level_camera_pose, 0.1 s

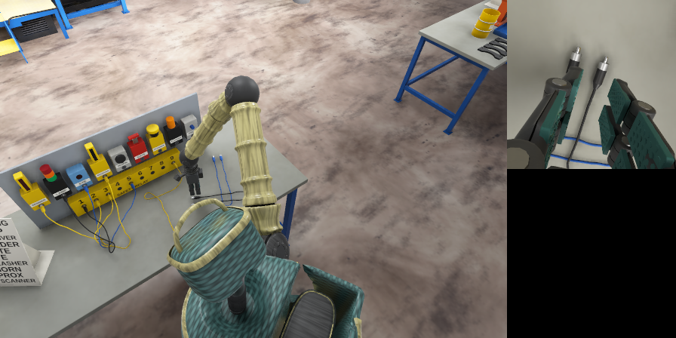R -278 1335 998, -1 100 -1, -19 0 98, 30. Base. Camera 1433, 1 76 65, 100 -1 0
R431834499499600499481500598030 B500500500

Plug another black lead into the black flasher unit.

R436840503499600500478500598030
